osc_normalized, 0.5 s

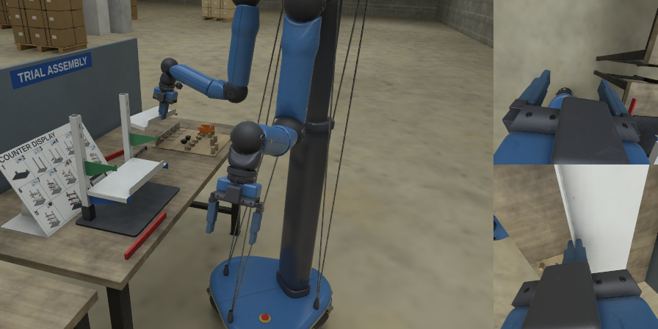R 361 -476 969, 17 -6 -98, 75 -64 17, 3. L 382 512 1006, 24 25 -94, 77 -64 2, 94. Base. Camera 646 1224 1537, -35 -84 -42, -93 36 4

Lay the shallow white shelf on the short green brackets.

[-0.003, 0.001, 0.002, 0.000, 0.000, 0.000, 0.99, -0.005, 0.002, 0.001, 0.000, 0.000, 0.000, -1.00, -0.577, 0.021, 0.227]
